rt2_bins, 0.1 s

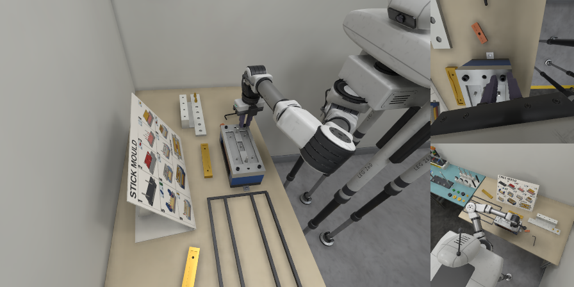R 545 -122 972, 1 0 -100, -98 -19 -1, 21. Base. Camera 813 497 1564, -16 -65 -74, -98 18 5

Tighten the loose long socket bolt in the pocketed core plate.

0 128 128 128 128 128 172 205 128 128 128
